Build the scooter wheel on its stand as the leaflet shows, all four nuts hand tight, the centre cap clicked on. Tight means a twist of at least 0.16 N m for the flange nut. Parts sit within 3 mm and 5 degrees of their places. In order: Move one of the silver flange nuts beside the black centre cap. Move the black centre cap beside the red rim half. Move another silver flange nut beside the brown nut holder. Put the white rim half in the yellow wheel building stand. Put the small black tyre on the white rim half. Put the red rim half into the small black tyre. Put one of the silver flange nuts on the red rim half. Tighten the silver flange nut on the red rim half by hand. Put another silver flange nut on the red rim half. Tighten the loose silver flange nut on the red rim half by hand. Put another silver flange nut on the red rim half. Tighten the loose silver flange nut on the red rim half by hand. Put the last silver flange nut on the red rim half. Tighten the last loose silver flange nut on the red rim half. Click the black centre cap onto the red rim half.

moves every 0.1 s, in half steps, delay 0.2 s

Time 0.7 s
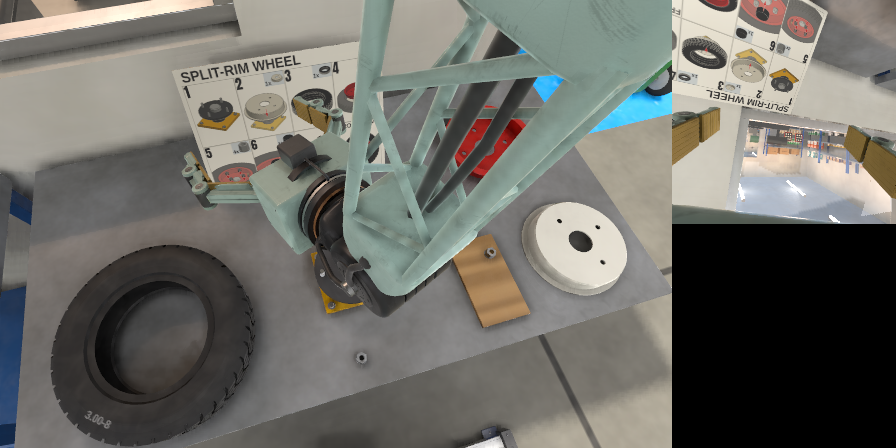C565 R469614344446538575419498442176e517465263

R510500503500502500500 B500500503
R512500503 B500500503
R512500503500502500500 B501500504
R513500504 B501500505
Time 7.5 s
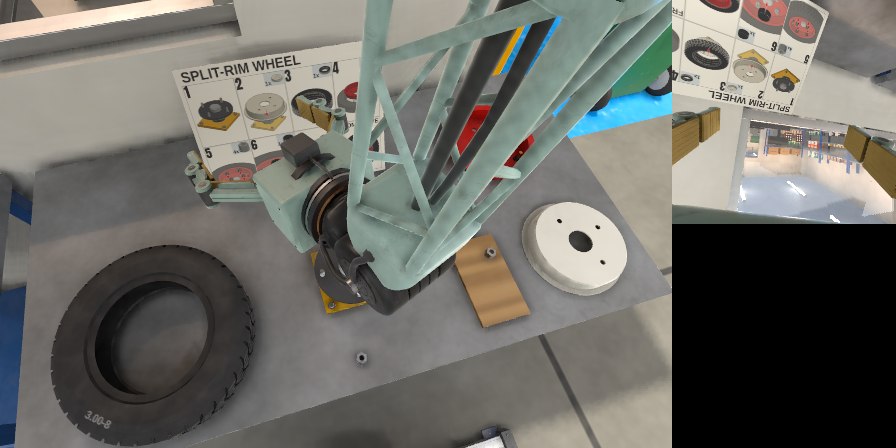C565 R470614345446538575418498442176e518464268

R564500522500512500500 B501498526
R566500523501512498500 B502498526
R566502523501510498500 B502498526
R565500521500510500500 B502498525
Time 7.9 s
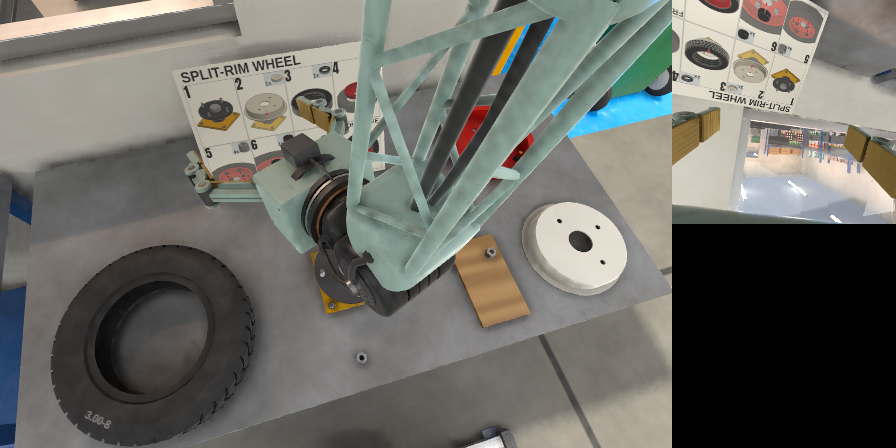C565 R470613345446538575418498443176e518464269

R565500521500512500500 B501497525
R564500524500512500500 B501497525
R567498521502512501500 B502498525
R566502525500510500500 B502498525
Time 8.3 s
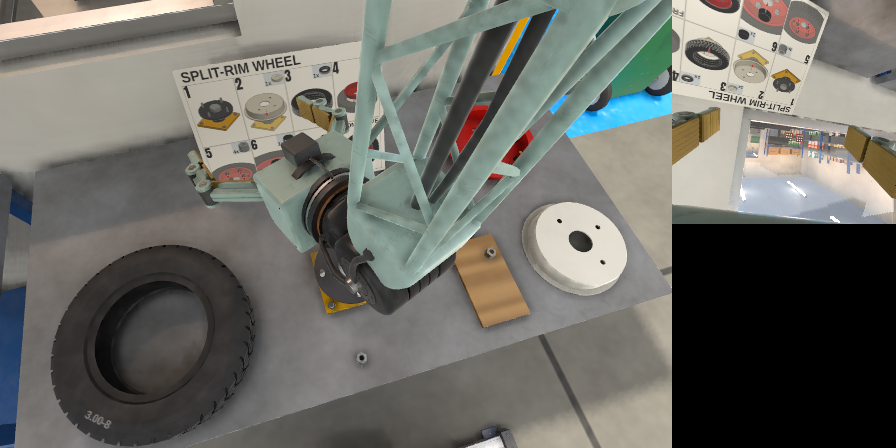C565 R470614345446539575418498443176e518464269

R564500522500510500500 B501498525
R564500522500512500500 B501497525
R562502522501512498500 B501497525
R562500522501510498500 B501498525
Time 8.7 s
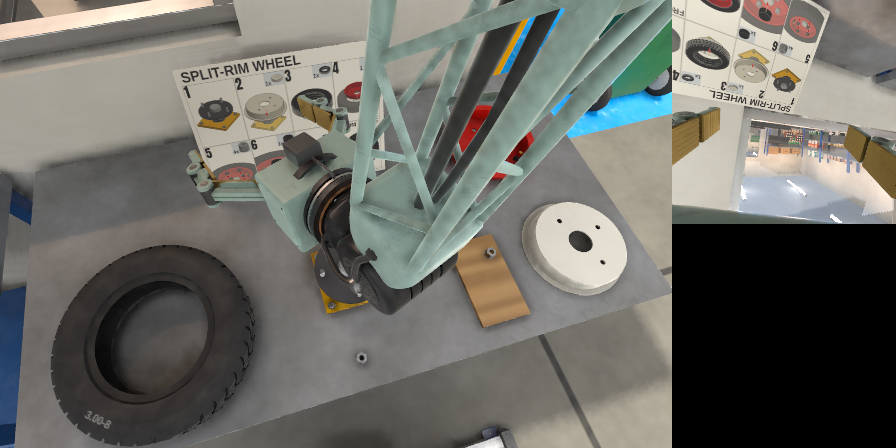C565 R471613345446538575418498442176e519464270

R562498522500510500500 B501498525
R564502524500512500500 B501498525
R564500522500512500500 B501498525
R562500524500510500500 B501497524
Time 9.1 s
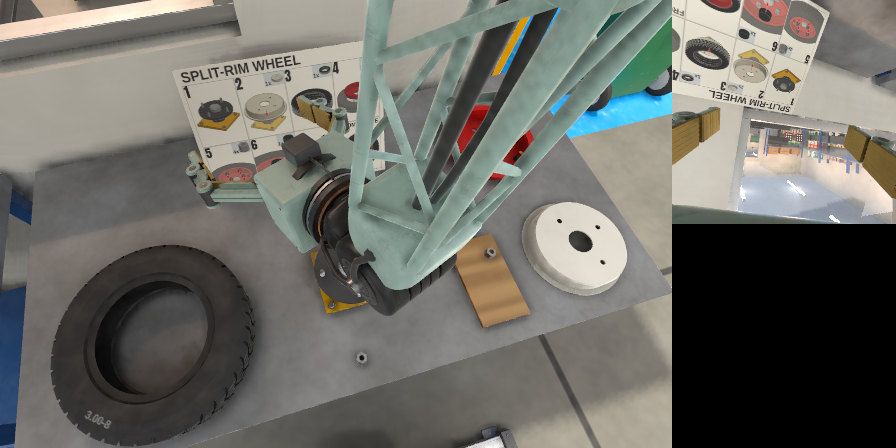C565 R470614345446538575418498442176e518464270

R560498521500510500500 B501497524
R562500522500512500500 B501498524
R560500521501512498500 B501498524
R560500523501510498500 B501498523
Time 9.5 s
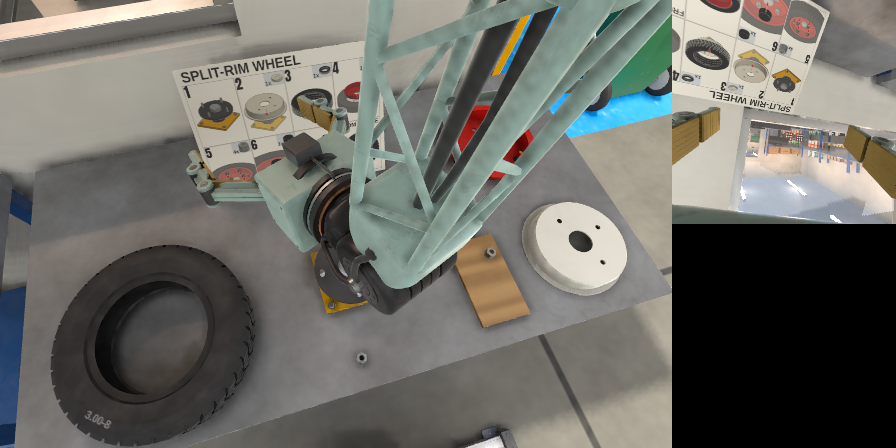C565 R471613345446538575418498442176e519464270

R560500521500510500500 B501497523
R558502523500510500500 B500498523
R559500521500510500500 B500498523
R557498520500510500500 B501498522
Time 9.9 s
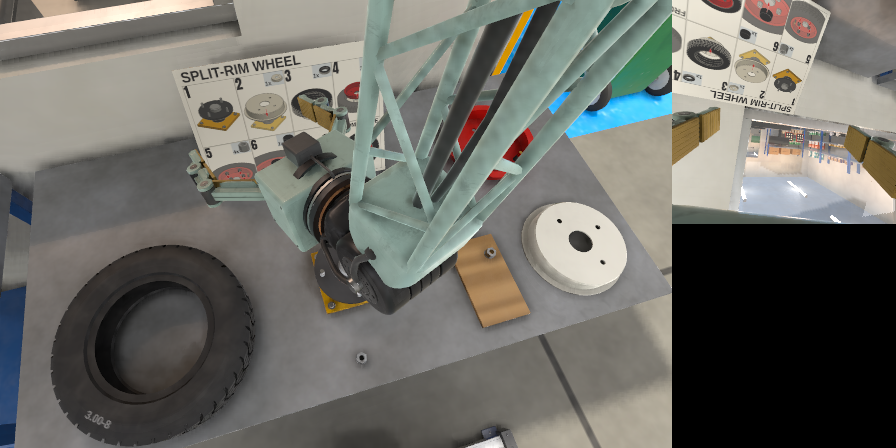C565 R471614345446538575418498443176e518464270

R558500523500510500500 B501498522
R556500522500510500500 B500498522
R557500520500510500500 B500498522
R554500522501510498500 B500498522
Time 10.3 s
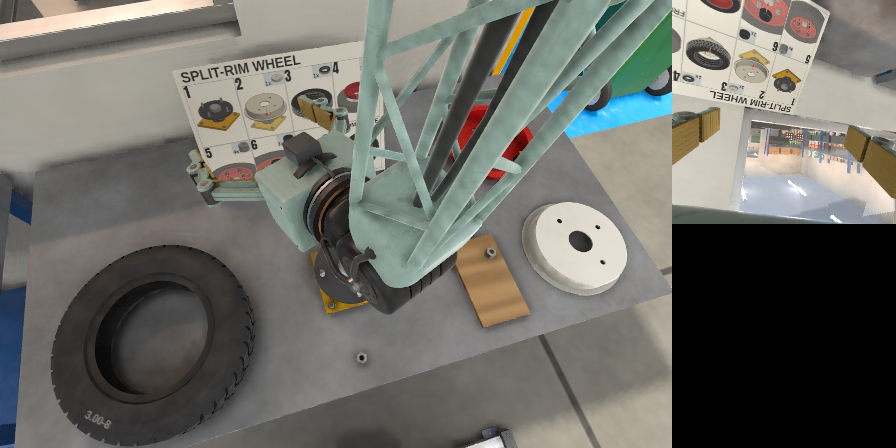C565 R471614345446538575418498443176e518464271

R554500522501510498500 B500498521
R553498519500510500500 B501498520
R552502521500510500500 B501498520
R550502521500508500500 B500498520
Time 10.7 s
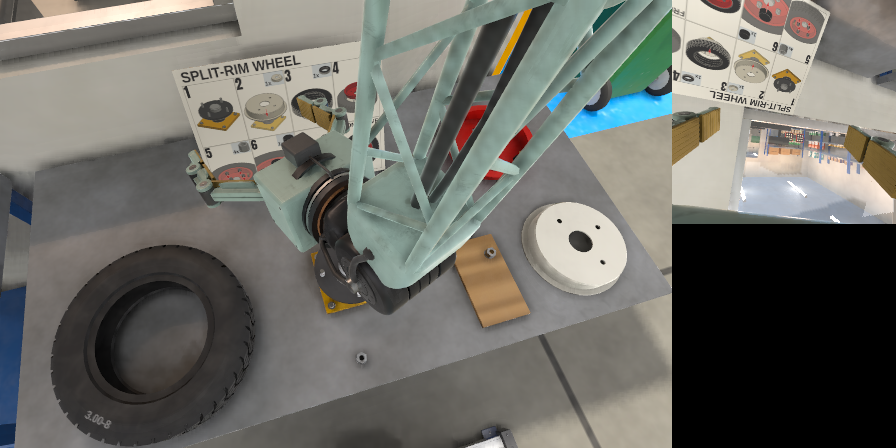C565 R471613345447538575418498443176e518463270

R551498517500508500500 B499498520
R551500519500508500500 B500498520
R549500518500508500500 B501498519
R546502521500508500500 B500498519
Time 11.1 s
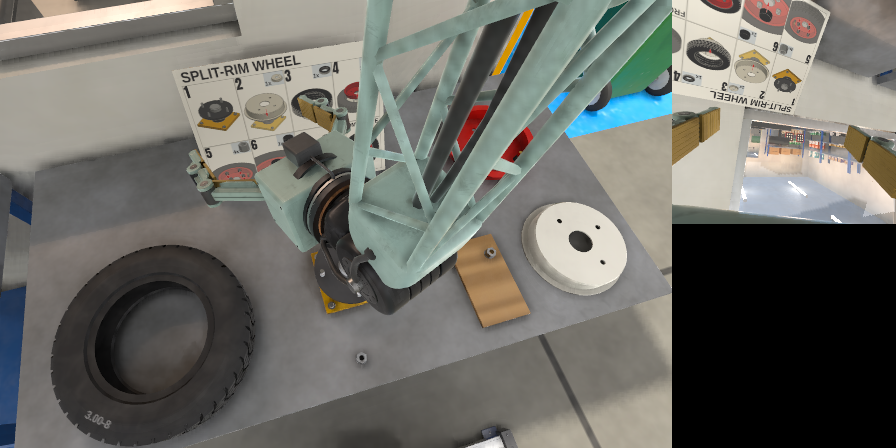C565 R471614345446538575418498443176e519463270

R547498518501508498500 B500499518
R547500518501508498500 B500499518
R545502519500508500500 B500499517
R545498517500508500500 B500498517
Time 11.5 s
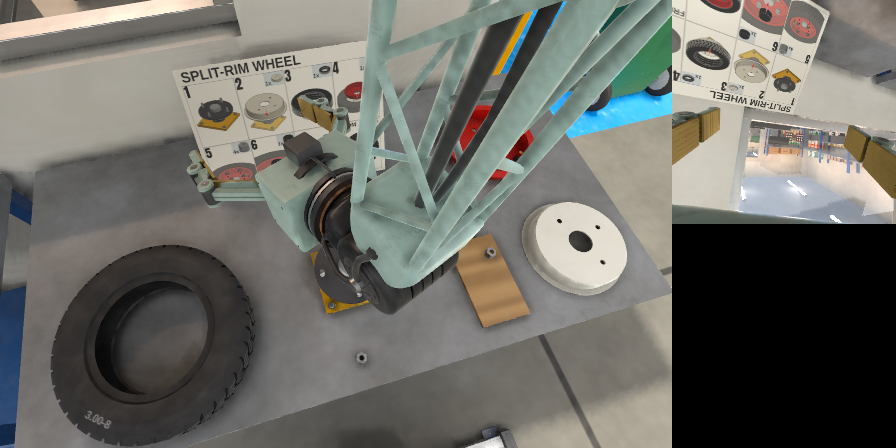C565 R471613345446538575418498442176e519463271

R541500518500508500500 B500498517
R541500516500508500500 B500499517
R541502516500508500500 B500499516
R541500516500508500500 B500499515
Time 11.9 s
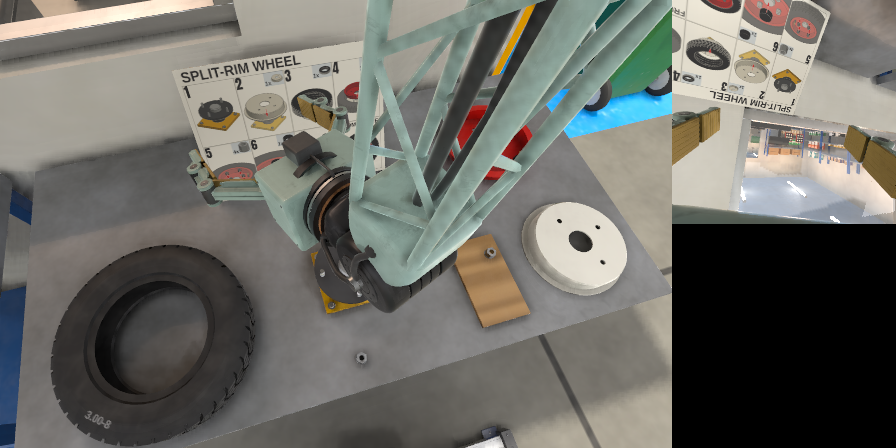C565 R471613345446538575418498443176e519463271

R539500515500506500500 B499499515
R535500514500506500500 B500499514
R535500514501506498500 B500498514
R537502517501506498500 B499499514
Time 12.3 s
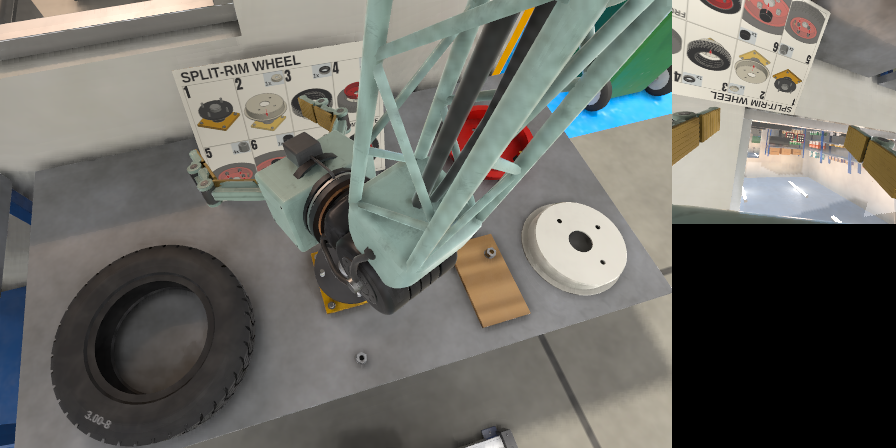C565 R471614345446538575418498443176e519464270

R537496510502506501500 B500499513
R529502515500506500500 B501499512
R531502515500506500500 B500499512
R530498511500506500500 B499499512
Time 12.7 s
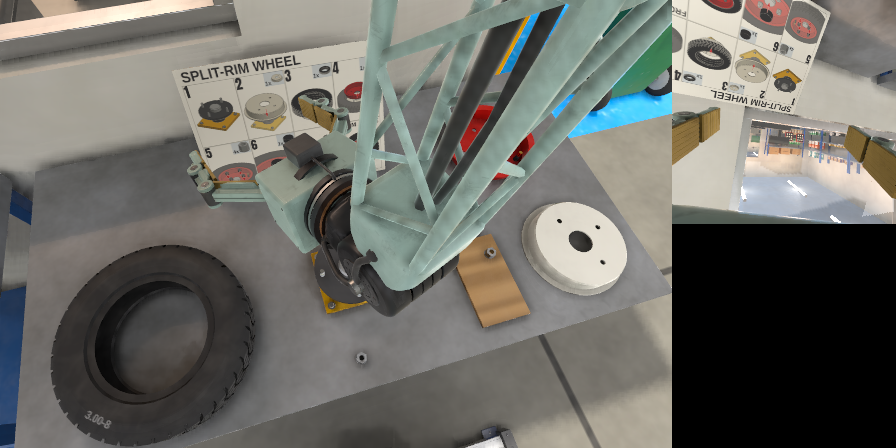C565 R471613345447538575418499443176e519464271

R530500511500506500500 B500499512
R528500512 B500499511
R526500512500504500500 B500500510
R524498509500504500500 B500500509
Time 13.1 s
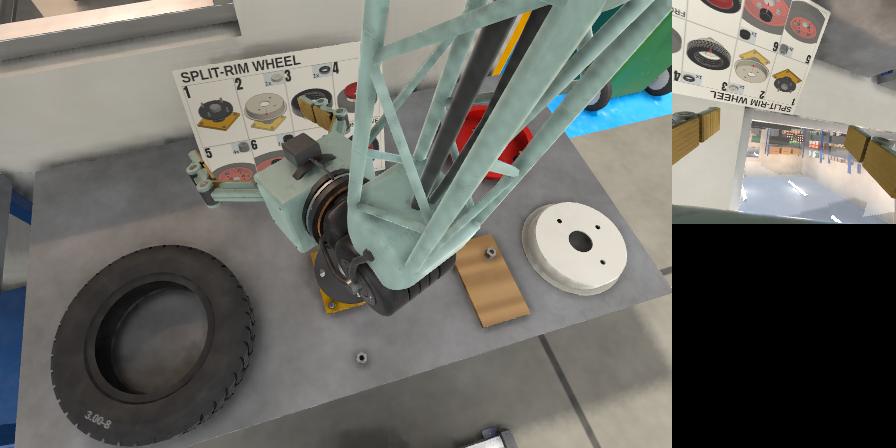C565 R471614345447538576418498443176e518464271

R522502510500504500500 B500499509
R526498510500504500500 B500499509
R522500510500504500500 B499499508
R517500507500504500500 B500500508
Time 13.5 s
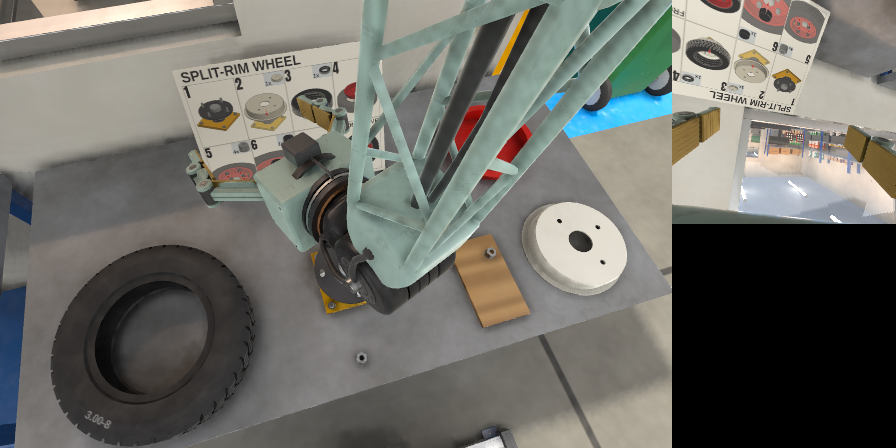C565 R471613345446538575418498443176e518464271

R517500507 B500500507
R516502509500504500500 B500500507
R519498505 B500499506
R514502508 B500499505
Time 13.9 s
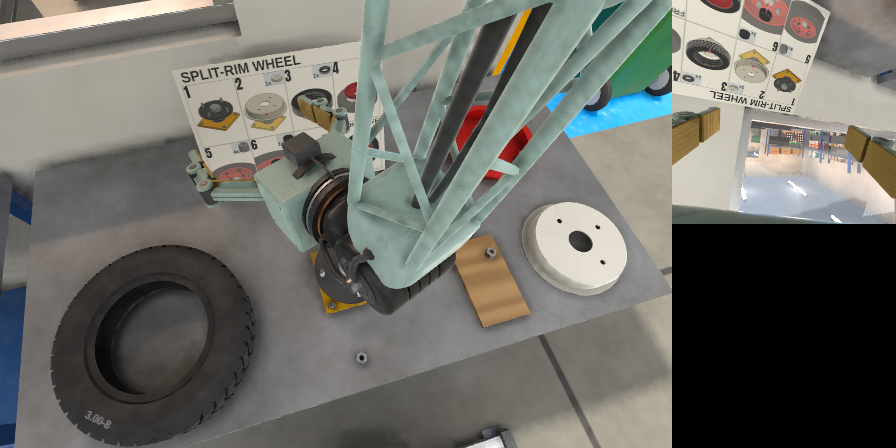C565 R471614345446538575418498443176e518464270

R513500504500502500500 B500500505
R510500503 B500500505
R510500503501502498500 B500500504
R510500507 B500500503
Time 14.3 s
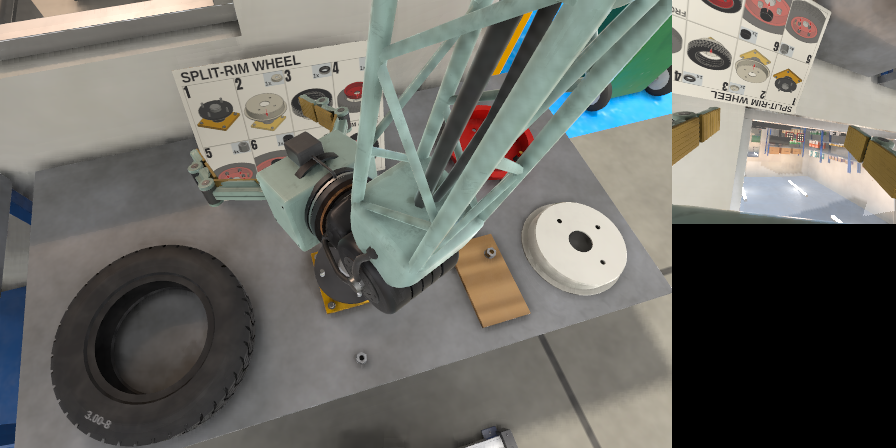C565 R471614345446538575418498443176e519464271

R508498502500502500500 B500499503
R505502504
R504500501 B500500502
R504500501
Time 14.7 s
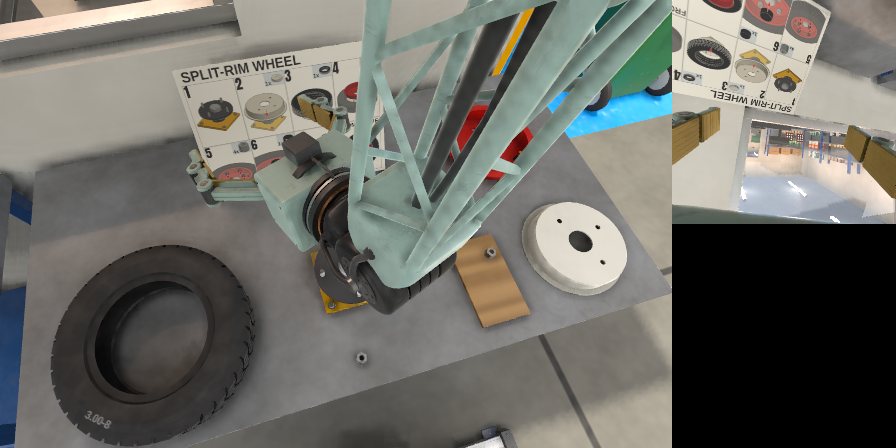C565 R471614345447538575418499443176e518463270

hold
R504500501
hold
hold
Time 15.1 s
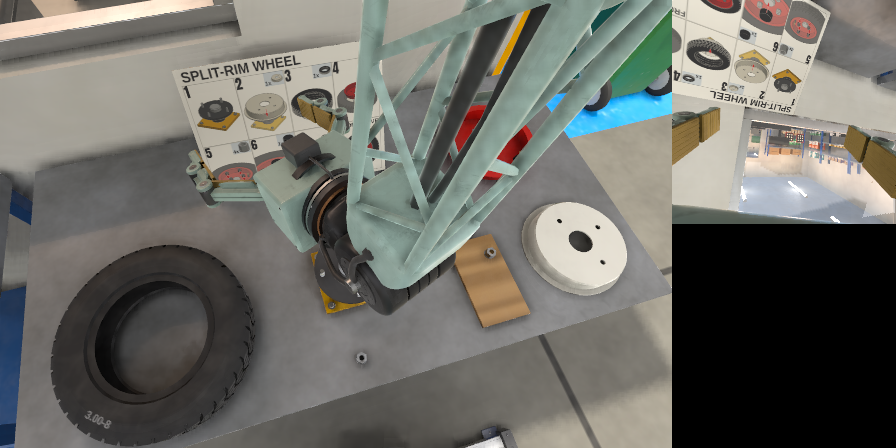C565 R471614345447538575418499443176e518464270

hold
R510500480497494503460
R520500460491486508460
R523498457486474513460
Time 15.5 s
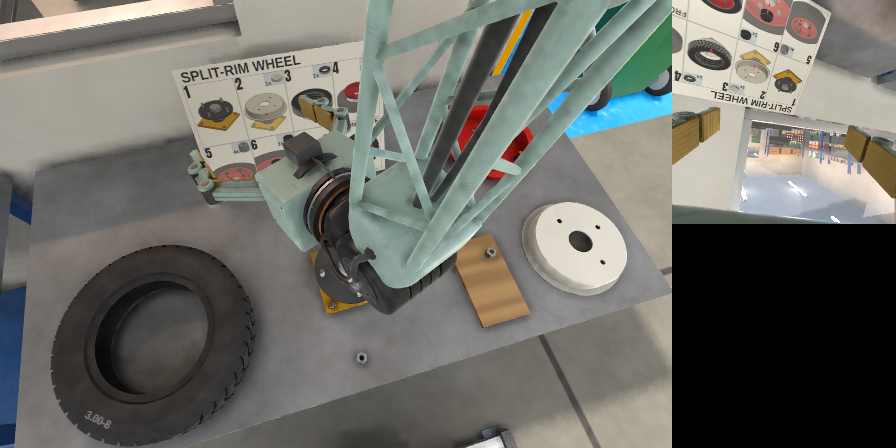C565 R471614345446538575418498442176e519464270

R517500461482466513500
R516502465478462512460
R516498465476460512460
R516500465473458507460
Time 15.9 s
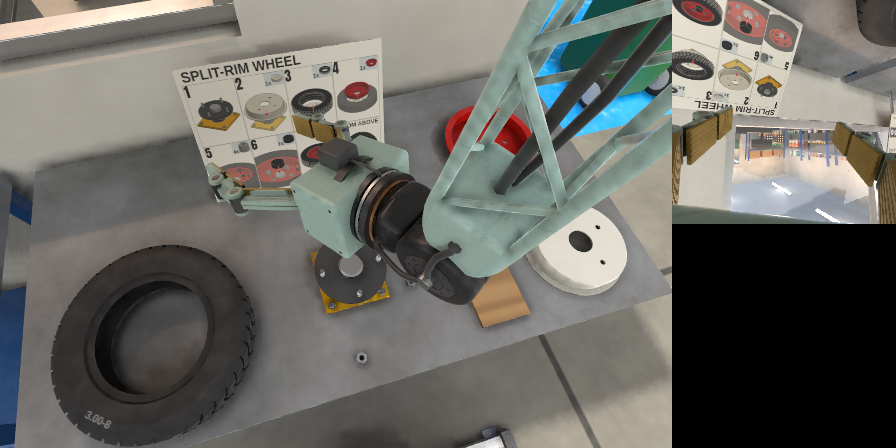C565 R475614336432540561430485430142e532462271

R518500466474460505460
R519500464473460501460
R519502464473460499460
R519500462473460494460
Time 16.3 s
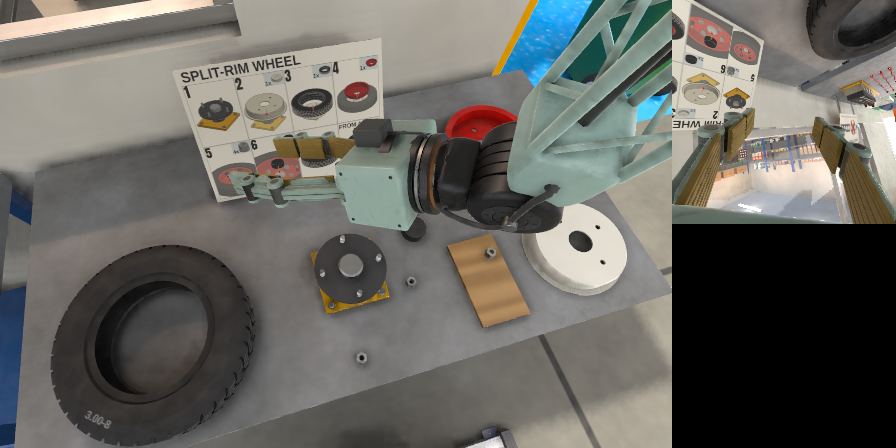C565 R478614328417545532451468419084e547461271

R520500460472458488472
R520502458473458484500
R523502455475456478500
R524502451477454473500
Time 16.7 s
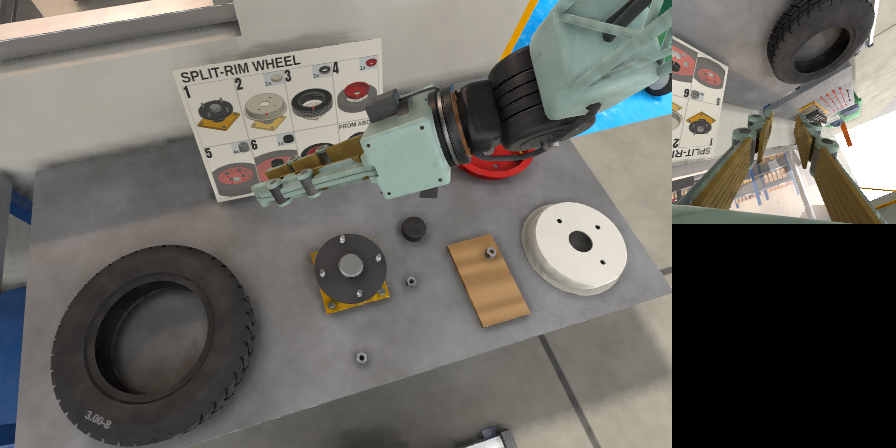C565 R483614320415553498474454415035e552462272

R528502446479452465500
R529502442481450457500
R532500438489450449500
R533502435499450444500
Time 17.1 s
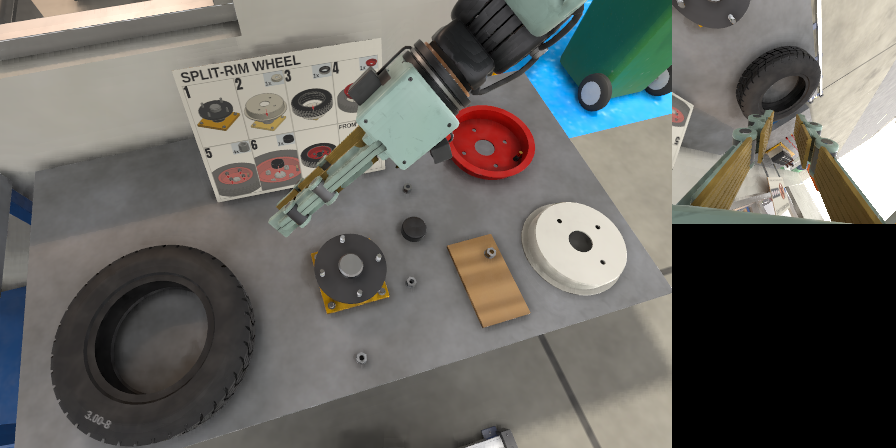C565 R489614309434566463490444418034e546462272

R536500433508452442500
R537500436519454441500
R538500434530456444500
R536498433539458451500
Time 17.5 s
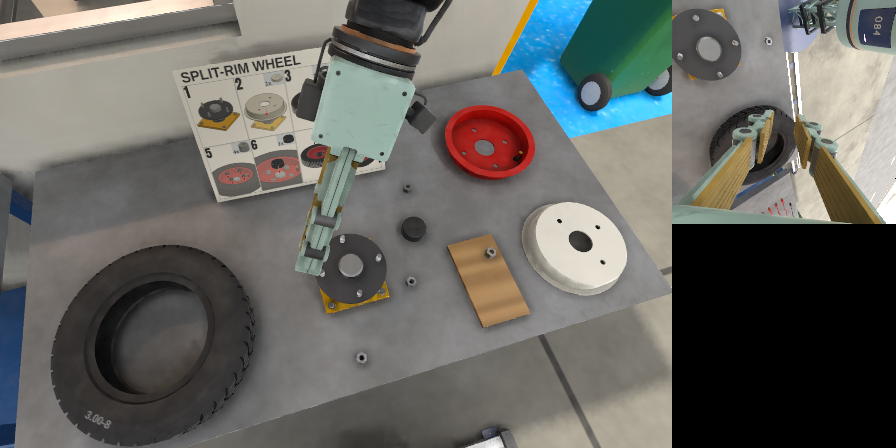C565 R496615295478584449496448415034e530455264

R534496439543462458500
R532496445545464467500
R528496446544468475500
R525496447540472484500
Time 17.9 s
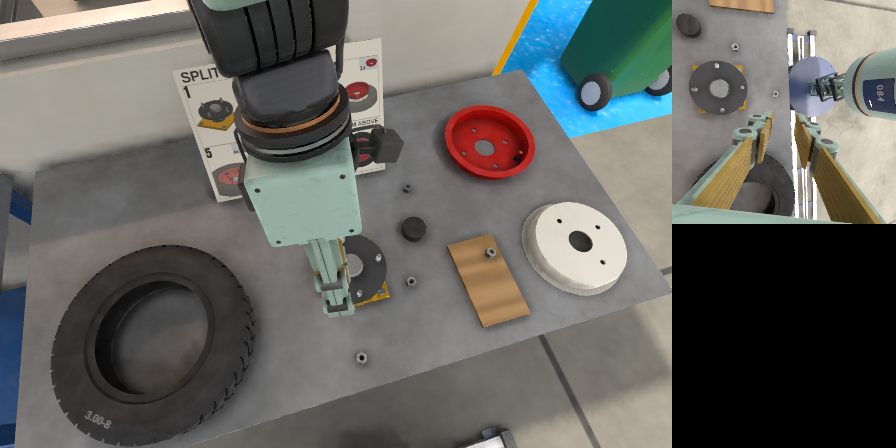C565 R504615281518595475508473404034e515441241

R522496450531478492500
R521498456520486495500
R516500467509492498500
R507500483
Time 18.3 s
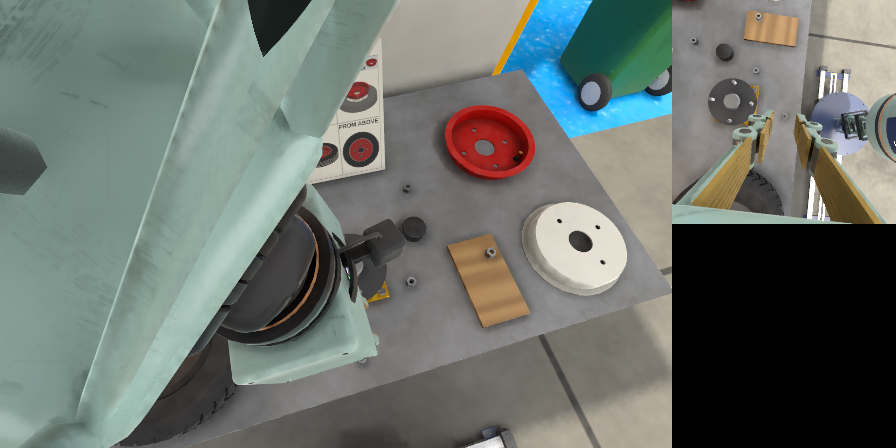C565 R509614270529595505524498403034e512430219

hold
hold
hold
R502502499
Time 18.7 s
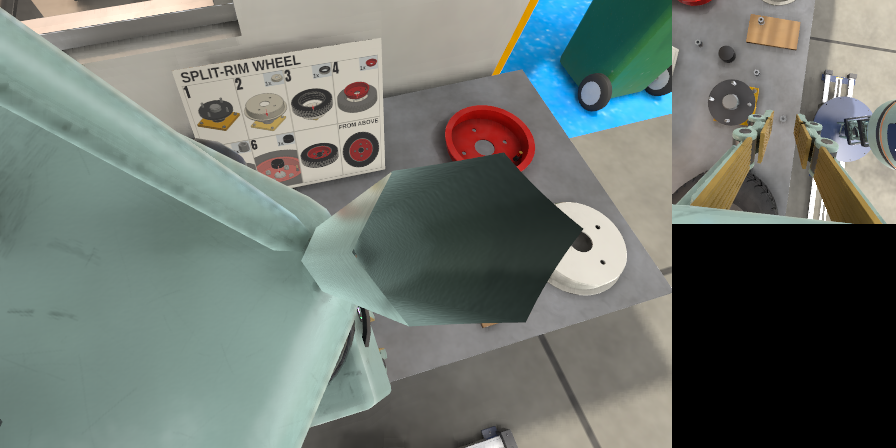C565 R511614267529595509527501404034e512428214

R500508500e499508502
R500516500e498516499
R500524500e501526498
R500534500e501534498
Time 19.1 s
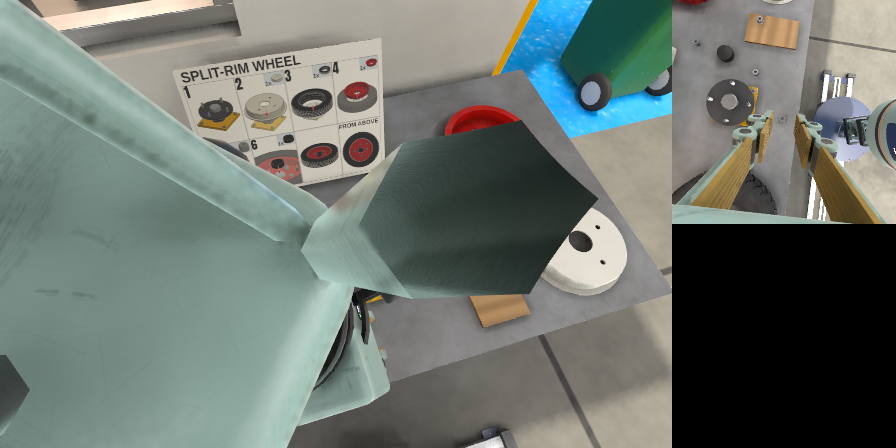C565 R511616267529595508527500404034e512429215

R500544500e498542501
R500550500e494546507
R500550500e493546509
R500546500e497542503
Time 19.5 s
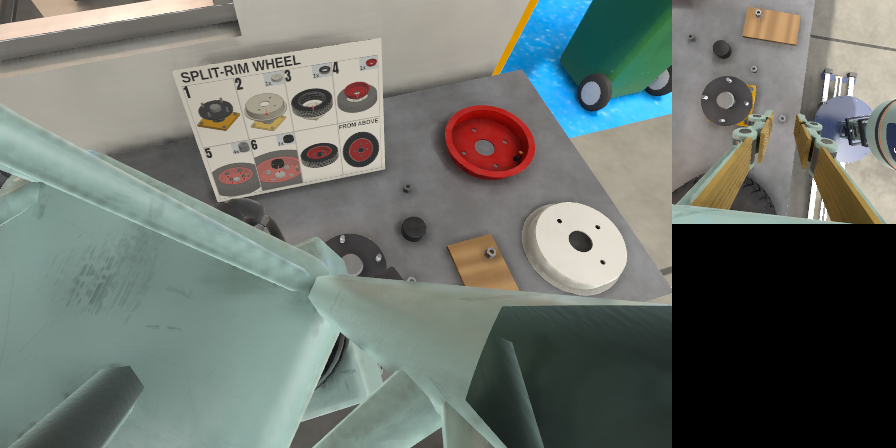C565 R511624267530595508526500404034e512436215

R500540500e501540498
R500538500e501540498
R500538500e501538498
R500538500e501538498
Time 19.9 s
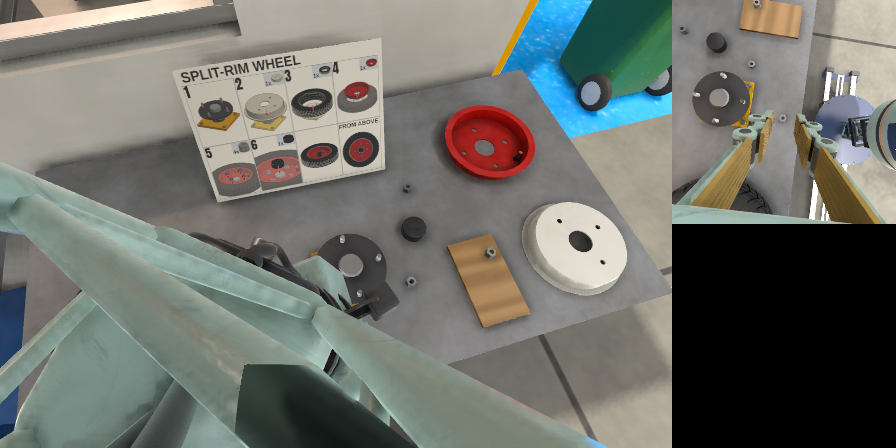C565 R511634267530595508526500404034e511446216

R500540500e500540500
R500538500e501540498
R500538500e501540496
R500540500e501540498
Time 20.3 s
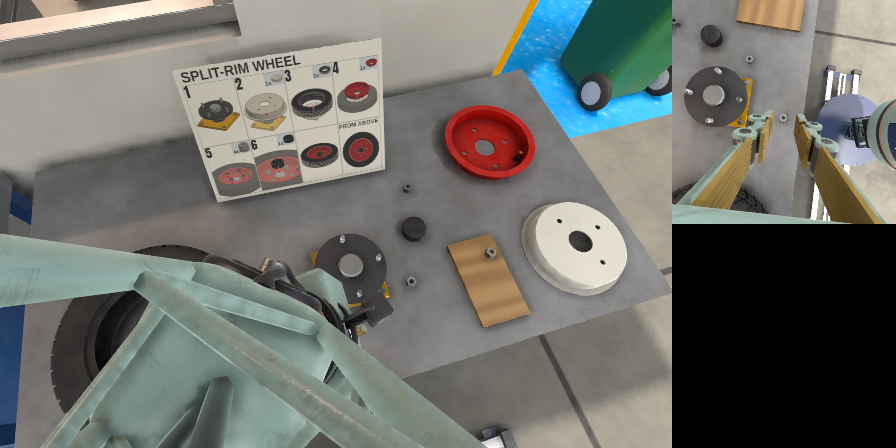C565 R511643267530595508526500404034e511454216

R500542500e500542500
R500542500e498542501
R501538498e501540498
R500538500e501540498
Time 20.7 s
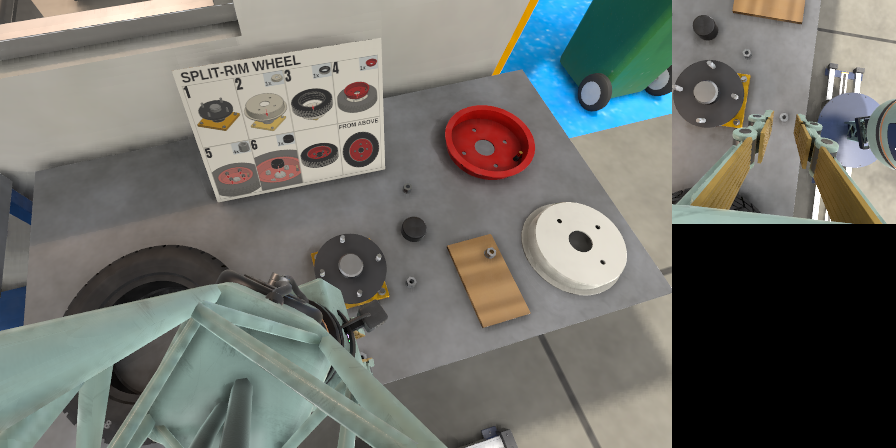C565 R511652267530595508526500404034e511463216

R500538500e501540498
R500540500e500540500
R500540500e500540500
R500540500e500540500
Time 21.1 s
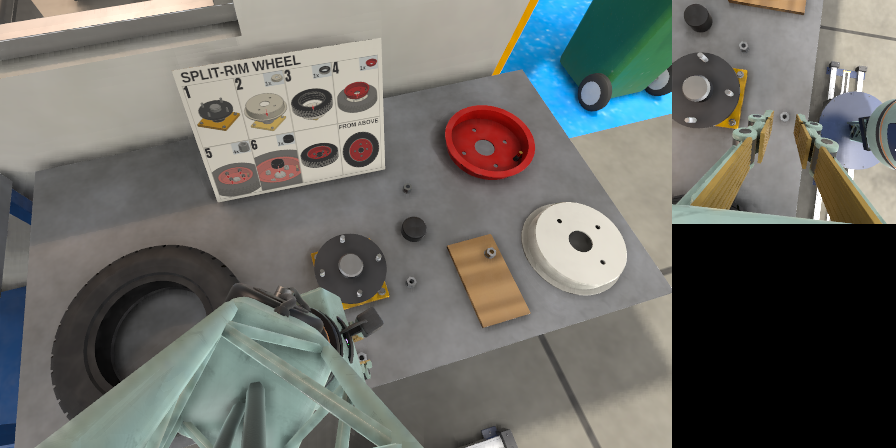C565 R511660267530595508526500404034e511472216

R500538500e501540498
R500536500e501538496
R500532500e504536493
R500524500e505530489
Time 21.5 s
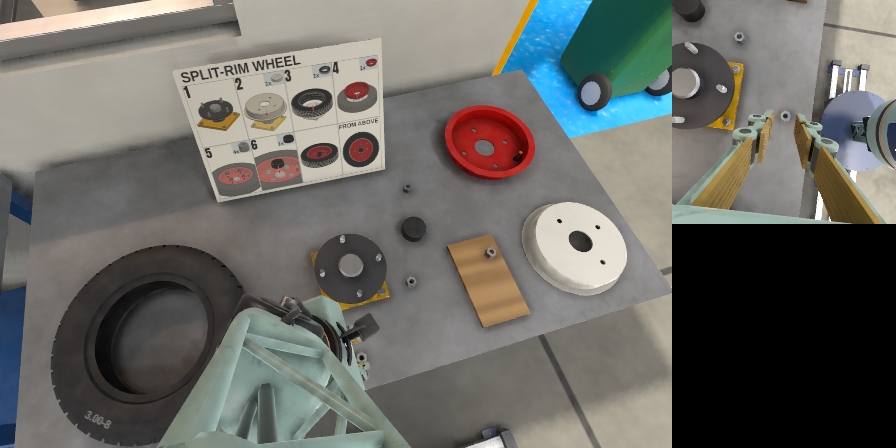C565 R511669267530595508526500404034e511481216

R500514500e504518493
hold
hold
hold
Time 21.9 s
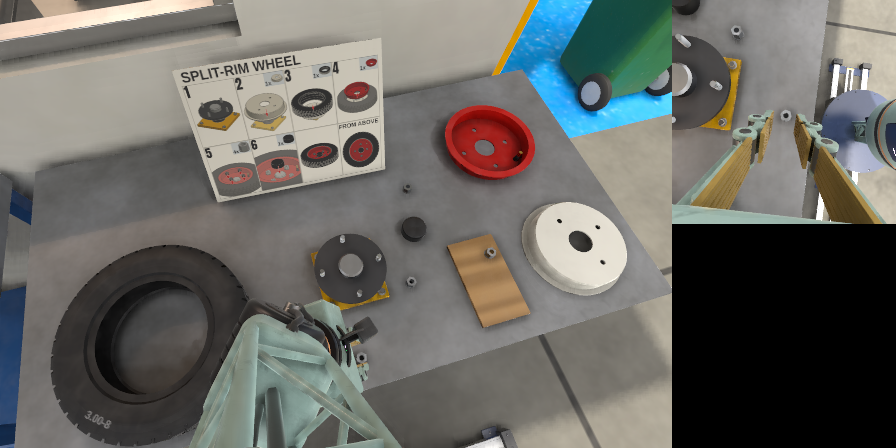C565 R511673267530595508526500404034e512487214

hold
hold
R506506500501518504500
R512510501502538507500
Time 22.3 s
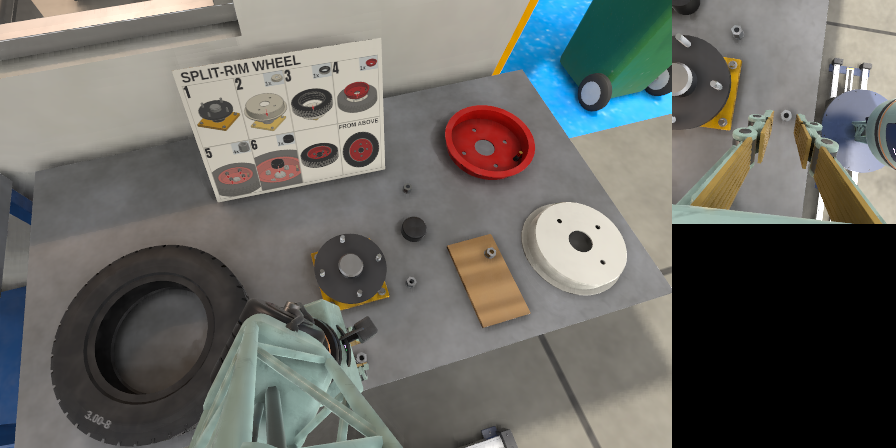C565 R511673267530595508526500404034e512487215

R514510502502550509500
R510508501501558511500
R510508503499562510500
R510512501498558508500
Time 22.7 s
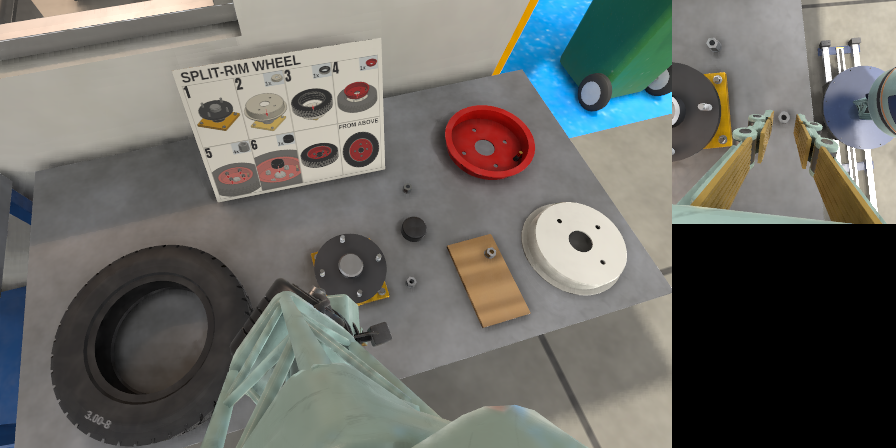C565 R513675267526597501497502400034e514488218

R515528500498542506500
R517540499499522502500
R513540499500508500500
R507528498
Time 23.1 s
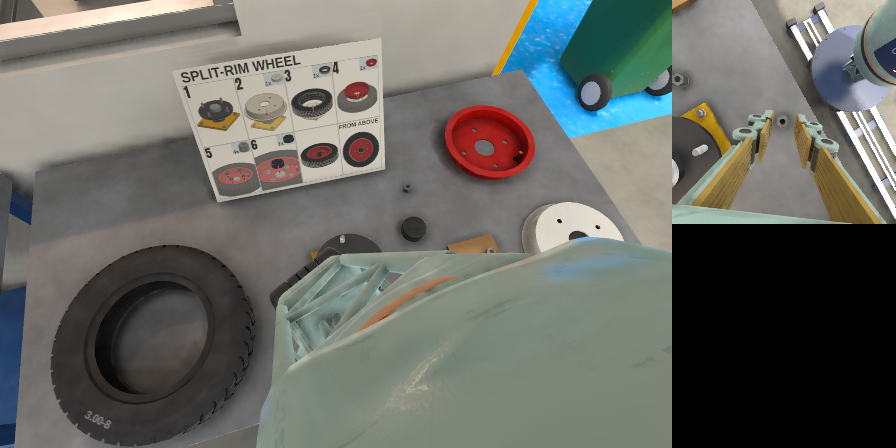C565 R516679267519598492460500408034e518490225

R505522497
R503518497502500501475
R502510499
R502504501500500500500
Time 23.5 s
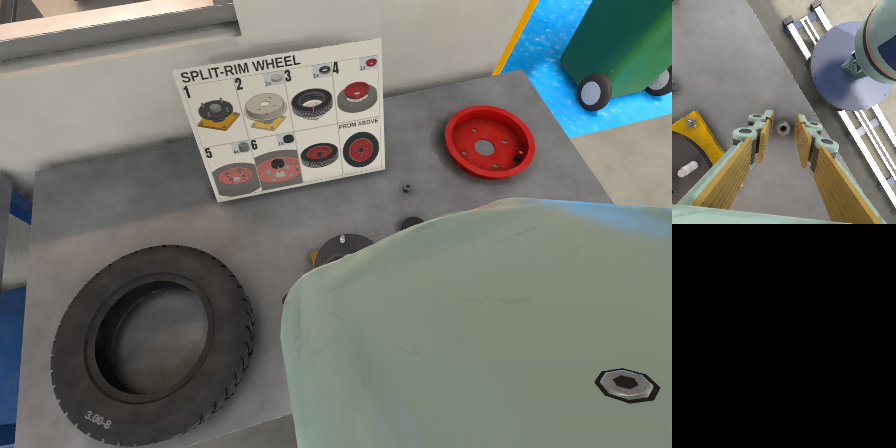C565 R517686267519598491458500409034e517494232

R500500500
hold
hold
hold
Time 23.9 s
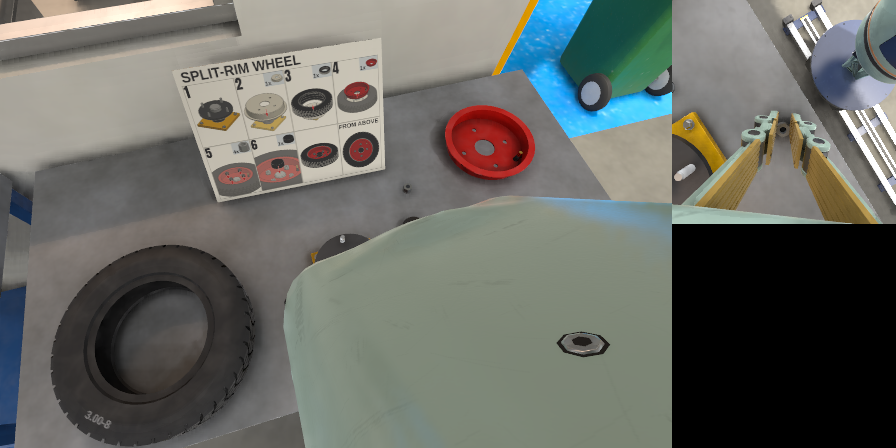C565 R518687267519598491458500409018e517494233

hold
R499488502
R499476502
R500468506
R507470521500498500500
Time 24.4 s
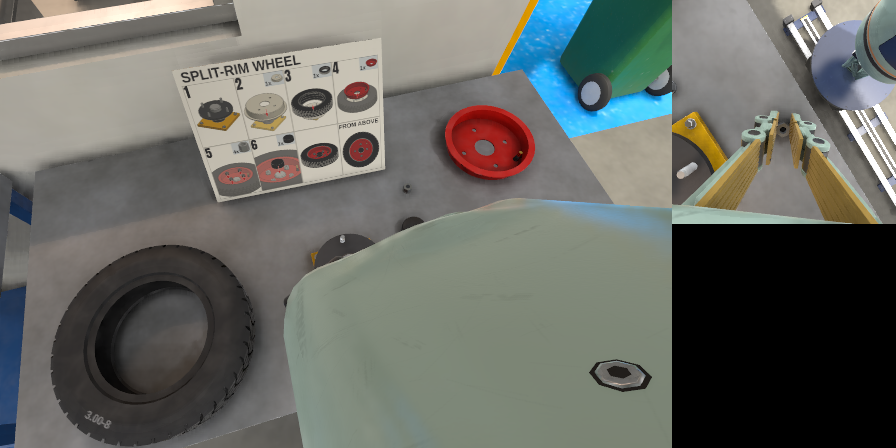C565 R518685267519598491458500409018e517494232

R525480543498494499500
R546492565500488500500
R559498579501480498500
R561500584503474497500
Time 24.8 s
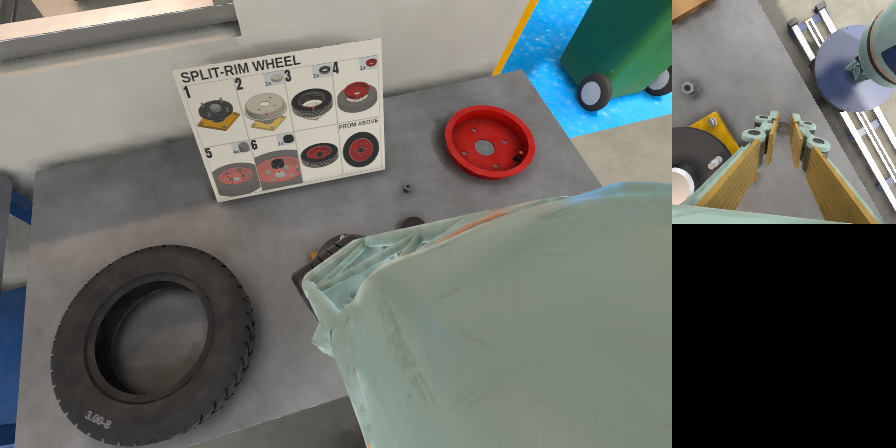C565 R521679273518598491461499408018e521491228

R563500585503474497500
R565500585505474495500
R563500585505474495500
R561500586505472495500
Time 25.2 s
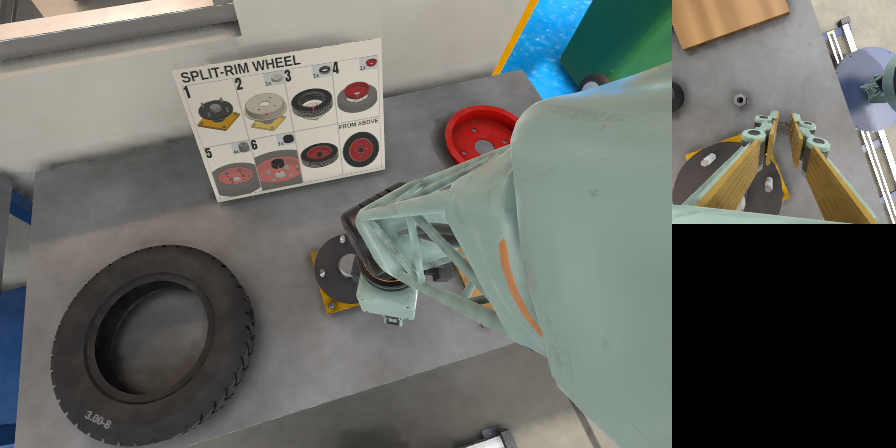C565 R535679291518598493478497402018e529495236

R563500586505472497500
R563502586505474497500
R563500586505474497500
R563500586505472497500
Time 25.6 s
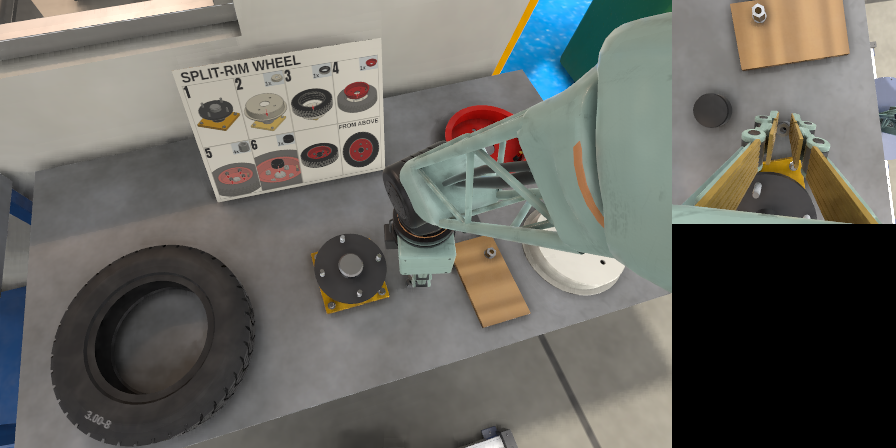C565 R549679310519598498498498400018e537498244

R563500586505472497500
R561502584505474495500
R555506576505480495500
R545512563505488497500
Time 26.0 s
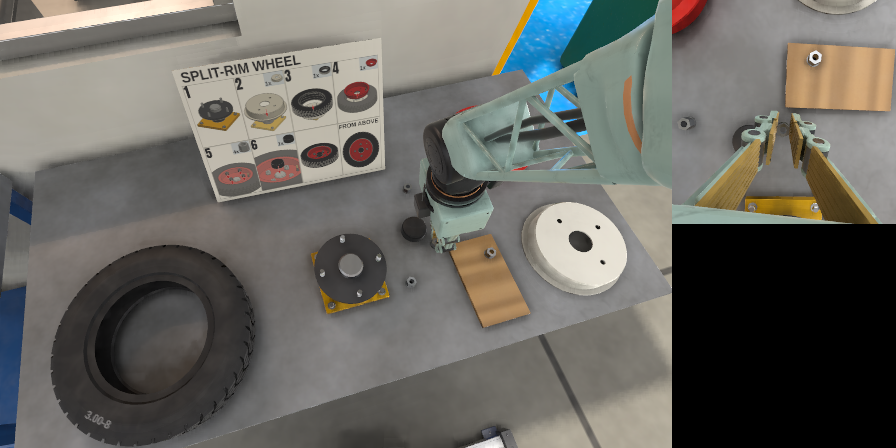C565 R563679328519598502518498402018e545504252

R528520539505494497500
R512526518
R503526505
R499522502
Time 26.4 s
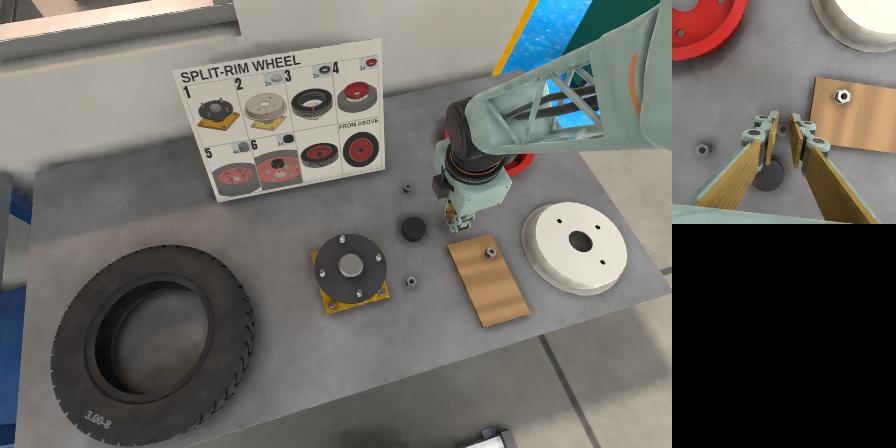C565 R572683339519598504526499403018e551509259

R498512499
hold
hold
hold
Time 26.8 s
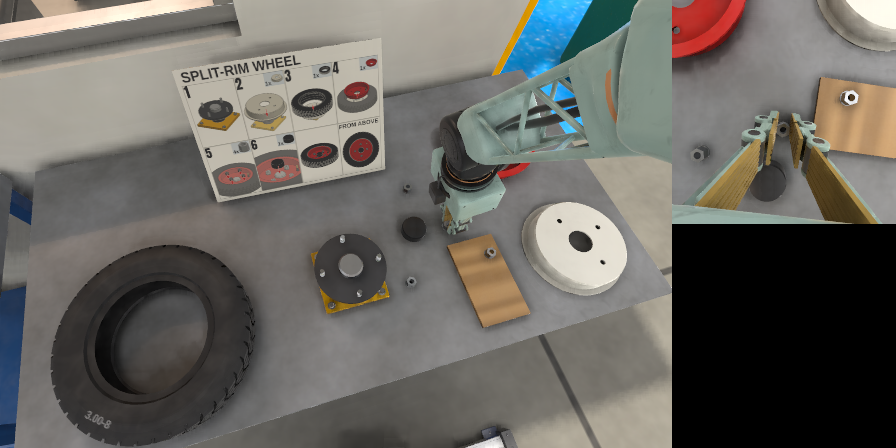C565 R572687340520598506526500404018e551511262

R500500500500500500515
hold
hold
hold
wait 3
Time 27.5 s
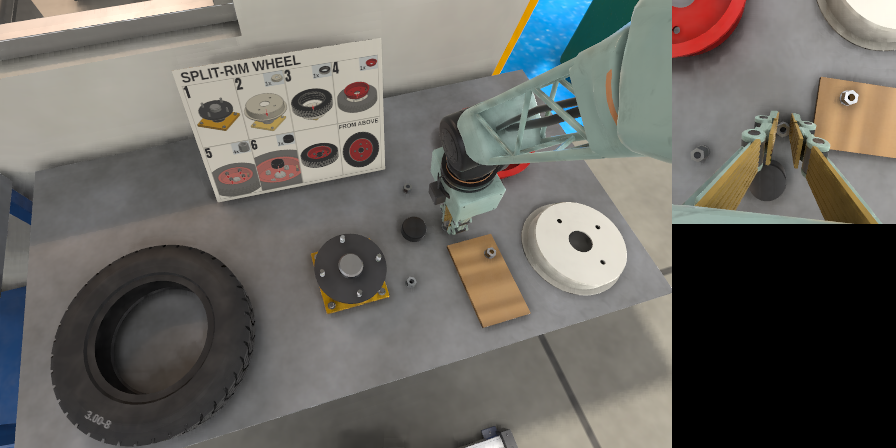C565 R571687340520598506526500404022e551511262

hold
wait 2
R496476499
R488454497500498500540
R467448491501494496540
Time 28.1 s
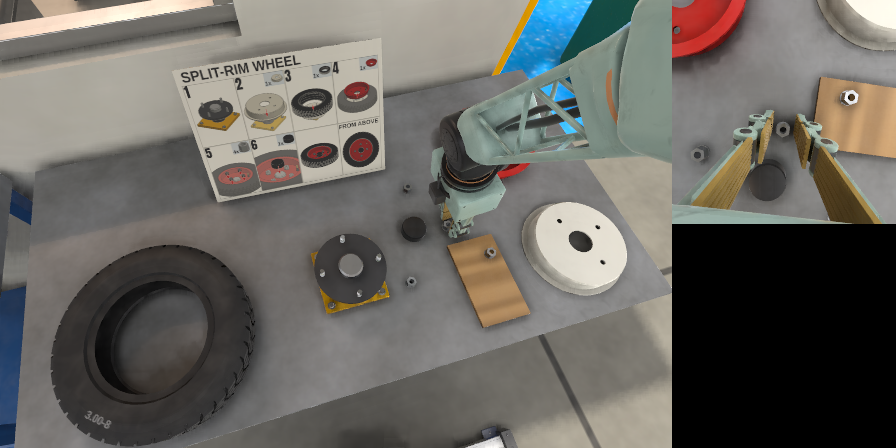C565 R571686340520598506526500404034e551511262

R446464485504486493540
R429474480508474486540
R426480477510464480531
R424486481508464477500
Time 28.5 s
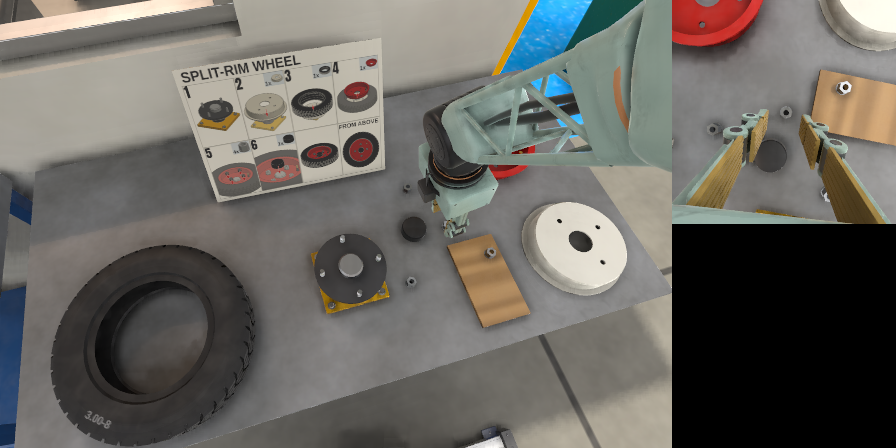C565 R563676337523597510534502406058e546505254

R433486481507470481500
R446488485504482487500
R463492490502492494500
R480498496
